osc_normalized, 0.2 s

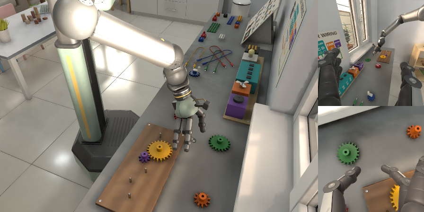R 466 -528 85, 38 -30 -87, -58 -81 3, 44, tips 0 -32 145, 23 100 131, 0 30 147, -23 102 129. L 482 120 412, 3 -100 -7, -99 -2 -12, 126, tips 0 76 145, 23 -74 147, 0 -74 147, -23 -74 147. Camera 349 -1119 714, -3 76 -65, 100 4 0

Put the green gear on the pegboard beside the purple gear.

[0.258, 0.084, -0.006, 0.002, 0.001, 0.008, 0.29, 0.000, 0.000, 0.000, 0.000, 0.000, 0.000, 0.000, 0.000, 0.000, 0.000, 0.000, 0.000, 0.000, 0.000, 0.000, 0.000, 0.000, 0.000, -1.00, 0.000, 0.000, 0.000, 0.000, 0.000, 0.000, 0.000, 0.000, 0.000, 0.000, 0.000, 0.000]
